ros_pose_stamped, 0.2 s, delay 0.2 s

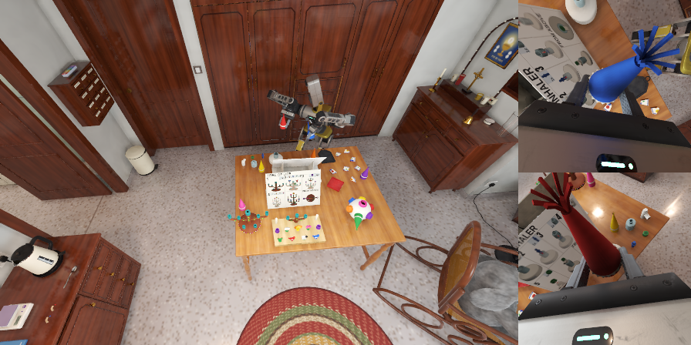R 464 -126 353, 71 0 -71, 0 -100 0, 52. L 456 131 354, -1 -24 -97, -99 17 -3, 53. Base. Camera 1775 597 1517, -51 -39 -77, -57 82 -4
right_pose: {position: {x: 0.4635, y: -0.1257, z: 0.3531}, orientation: {x: -0.923, y: 0.000, z: -0.384, w: 0.001}}
right_gripper: {position: 0.0519}
left_pose: {position: {x: 0.4556, y: 0.1309, z: 0.3537}, orientation: {x: 0.639, y: -0.760, z: 0.087, w: 0.082}}
left_gripper: {position: 0.0526}
base: {forward: 0.0000, left: 0.0000, turn_left: 0.000}

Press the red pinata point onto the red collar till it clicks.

right_pose: {position: {x: 0.4634, y: -0.1253, z: 0.3533}, orientation: {x: -0.923, y: 0.000, z: -0.384, w: 0.001}}
right_gripper: {position: 0.0421}
left_pose: {position: {x: 0.4980, y: 0.2043, z: 0.3615}, orientation: {x: 0.661, y: -0.743, z: 0.103, w: -0.011}}
left_gripper: {position: 0.0422}
